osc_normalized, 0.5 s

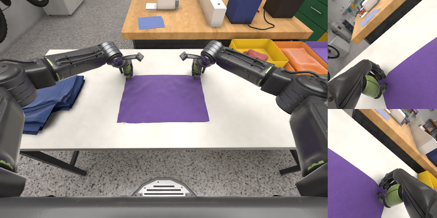R 652 -163 14, -3 0 -100, 100 -1 -3, 14, tips 16 35 122, 21 63 124, 4 66 125, -13 64 121, -28 66 110. L 650 177 14, -3 0 -100, -100 1 3, 14, tips 16 -36 122, 21 -63 124, 4 -66 124, -13 -64 121, -28 -66 109. Base. Head 0 55. Camera 96 0 512, 57 0 -82, 0 -100 0

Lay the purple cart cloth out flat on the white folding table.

[-0.041, 0.001, -0.015, 0.000, 0.000, 0.000, 0.84, -0.005, -0.007, 0.018, 0.000, -0.041, 0.012, 0.000, -0.039, 0.006, 0.000, -0.051, 0.000, 0.005, -0.064, -0.006, -0.047, -0.001, -0.010, 0.000, 0.000, 0.000, 0.96, 0.001, -0.025, -0.006, 0.000, 0.023, -0.003, 0.000, 0.026, -0.008, 0.000, 0.019, 0.000, -0.001, 0.019, 0.000, 0.000, 0.000, 0.000, 0.000, 0.000]
